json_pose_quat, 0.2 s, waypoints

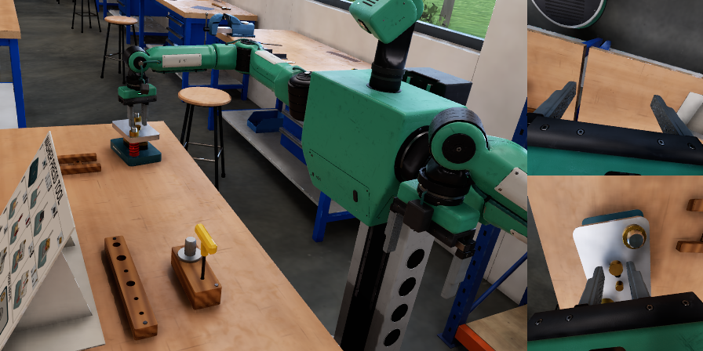R 405 -696 1000, -3 -1 -100, 99 11 -3, 33. L 333 417 1172, 0 0 -100, 0 100 0, 110. Base. Camera 892 802 1592, -50 -75 -43, -85 51 11
{"right": {"position": [0.405, -0.696, 1.000], "rotation": [0.006, -0.666, -0.746, 0.012], "gripper": 0.033}, "left": {"position": [0.333, 0.417, 1.172], "rotation": [0.001, 0.000, -1.000, -0.001], "gripper": 0.110}, "base": [0.000, 0.000, 0.000]}

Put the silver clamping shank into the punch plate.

{"right": {"position": [0.410, -0.688, 1.020], "rotation": [0.007, -0.664, -0.748, 0.010], "gripper": 0.045}, "left": {"position": [0.332, 0.417, 1.172], "rotation": [0.000, 0.000, -1.000, 0.000]}, "base": [0.000, 0.001, 0.000]}
